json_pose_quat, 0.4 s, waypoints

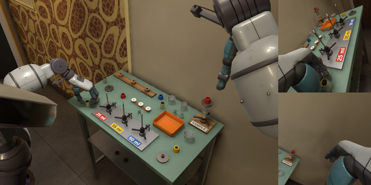R 678 -143 544, 0 0 -100, 100 0 0, 119, tips 21 -13 152, 30 130 154, 6 130 155. L 555 585 44, 0 0 -100, -77 64 0, 34, tips 22 -31 154, 34 -85 155, 9 -86 154. Base. Camera 120 -386 934, 50 59 -63, 75 -66 -2
{"right": {"position": [0.678, -0.143, 0.544], "rotation": [0.001, -0.707, -0.707, 0.000], "gripper": 0.119, "thumb": [0.021, -0.013, 0.152], "index": [0.030, 0.130, 0.154], "middle": [0.006, 0.130, 0.155]}, "left": {"position": [0.555, 0.585, 0.044], "rotation": [0.001, 0.426, -0.905, 0.000], "gripper": 0.034, "thumb": [0.022, -0.031, 0.154], "index": [0.034, -0.085, 0.155], "middle": [0.009, -0.086, 0.154]}, "base": [0.000, 0.000, 0.000]}

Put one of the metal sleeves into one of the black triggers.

{"right": {"rotation": [0.000, -0.707, -0.707, 0.000]}, "left": {"position": [0.555, 0.585, 0.038], "rotation": [0.003, 0.426, -0.905, -0.001], "middle": [0.009, -0.085, 0.154]}}
